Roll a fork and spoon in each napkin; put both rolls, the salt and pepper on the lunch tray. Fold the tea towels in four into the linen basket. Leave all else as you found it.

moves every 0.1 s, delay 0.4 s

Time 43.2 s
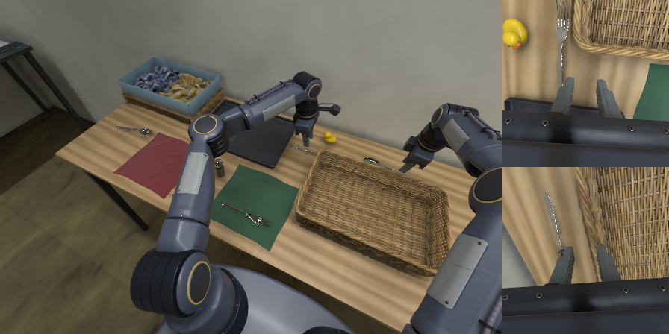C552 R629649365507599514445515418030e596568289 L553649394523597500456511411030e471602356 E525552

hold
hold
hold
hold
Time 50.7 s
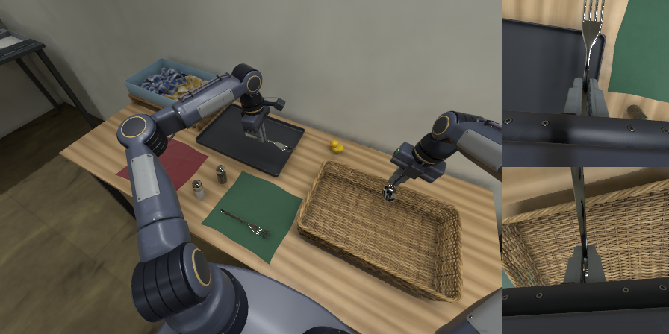C552 R607642345491599506582511443005e601555269 L509641390522597497457507410008e433598349 E525552

R487500493500482500500 L484500495
R487500493500483500500 L484500495
R487500493500483500500 L484499495
R487500492500482500500 L484499495500499500500
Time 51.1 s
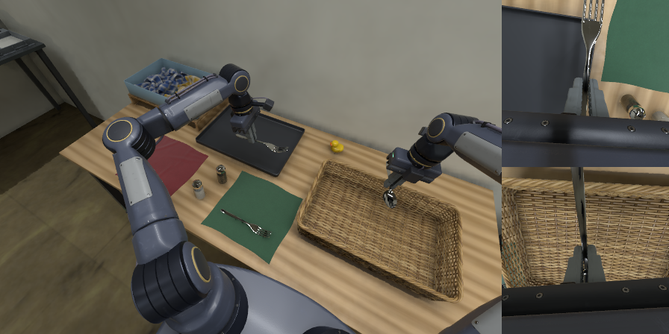C552 R601641341490599503595511471005e602554266 L500641388522597497457507410008e424597345 E525552

R488500492500482500500 L484499495e489503494
R488500492500482500500 L484499495
R488500493500483500500 L485499495
R487501493500483500500 L484499495
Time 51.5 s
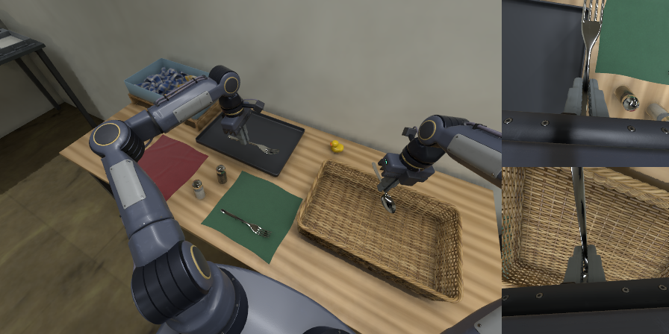C552 R596641338490599501599510497005e602553265 L493641387522597497457507410008e419597341 E525552

R487500493500482500500 L484499495
R487500492500482500500 L484499495
R488500492500483500500 L485499495
R488500493500483500500 L484499495
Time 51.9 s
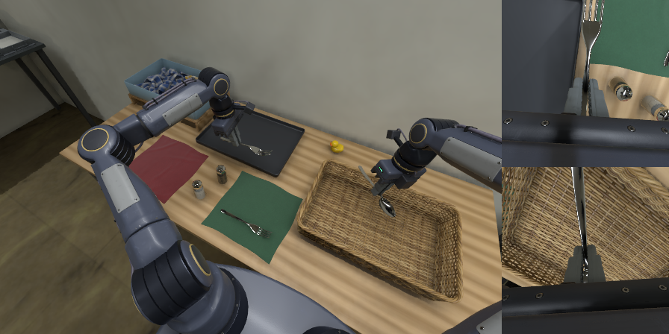C552 R591642336490599498598510519005e602553265 L487641385522597497457507410008e415598339 E525552

R488500493500483500500 L485498495e491503493
R487500493500482500500 L484498495
R487500492500482500500 L484499495
R488500492500483501500 L485499495500499500500
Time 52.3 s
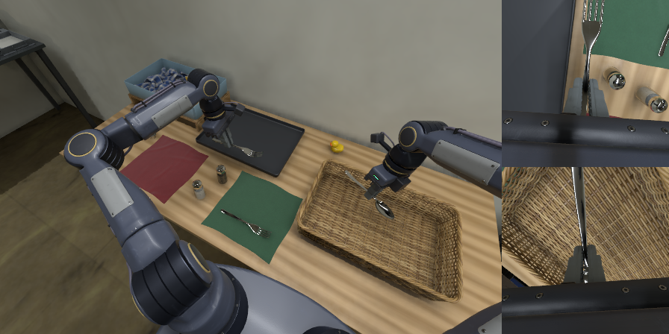C552 R586643333491599496589510544005e601552264 L480641384522597497457507410008e410597335 E525552

R488500493500483501500e503504502 L485499495
R489501493500483500500 L485499495
R488501493500483500500 L485499496
R487500493500482500500 L484499495
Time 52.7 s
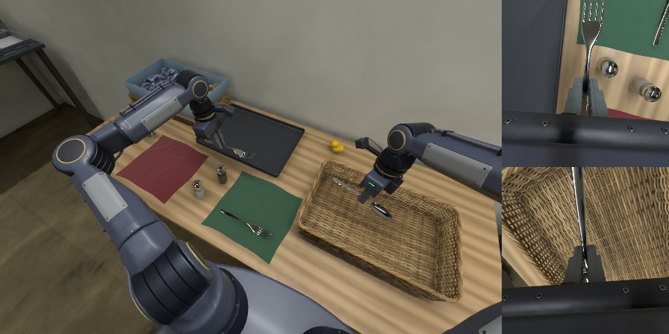C552 R580643330492599493572510569005e601552265 L473641382522597497458507410008e404598330 E525552

R489500493500483500500 L485499495
R494500495500490500500 L491499496
R498500497
hold
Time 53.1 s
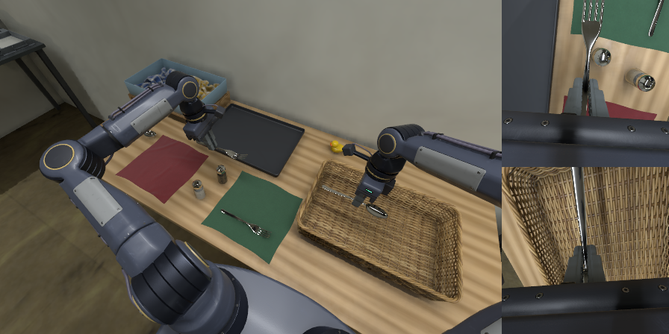C552 R574643328494599491552511585005e601553265 L466641380522597497458507409008e400597325 E525552

R501499499500500500500
hold
R500499499
R501500499 L501498499
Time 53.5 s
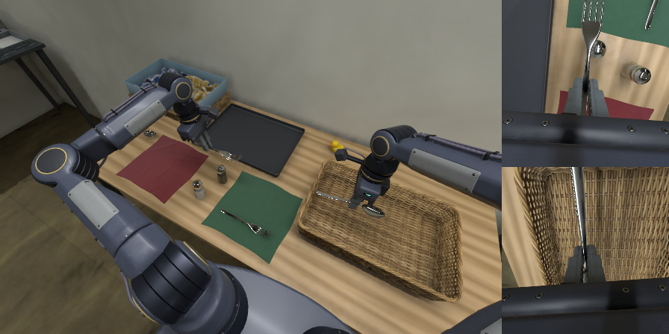C552 R573644327495599491544511589005e601553265 L463641380522597497458507410008e399597324 E525552

hold
hold
hold
hold
B497506499
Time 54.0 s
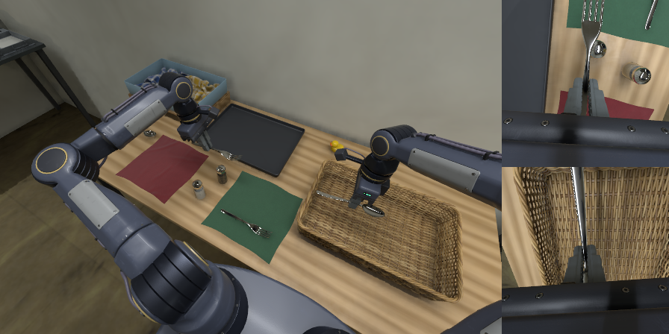C552 R573644327495599490544511589005e601553266 L464641380522597497458507409008e399597324 E525552

B492516496
B486528493
R497498499 L497500499 B480538491
B476546490
B473552488
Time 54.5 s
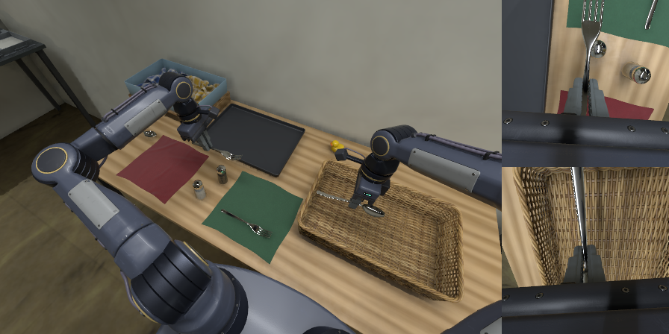C552 R572644327495599490544511589005e601553266 L463641380522598497458507409008e399597324 E525552

B472555487
B472557487
B473555488
B474551488
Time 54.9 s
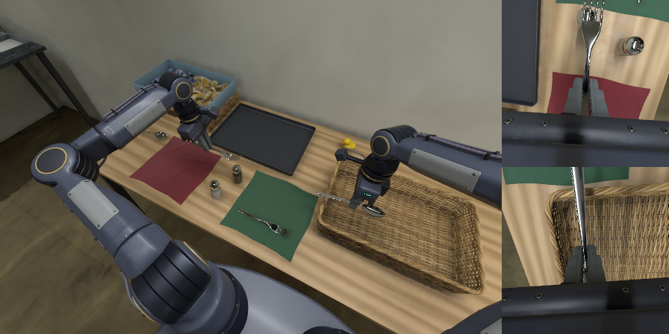C552 R573644327495599491544511589005e604553266 L463641380522597498458507409008e402597324 E525552

B478543490
B482535492
B488523495
B494511497
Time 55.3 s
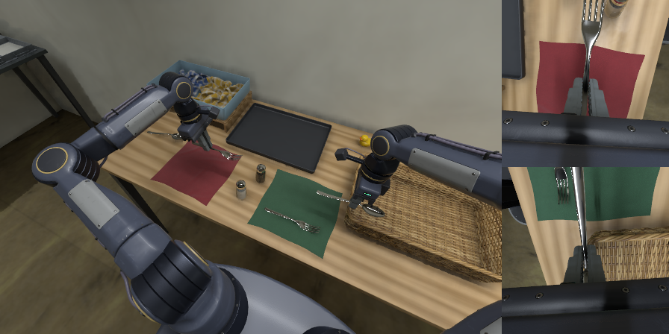C552 R573643327495599490544511589005e602553266 L464641380522597497458507409008e400597324 E525552

hold
hold
hold
hold
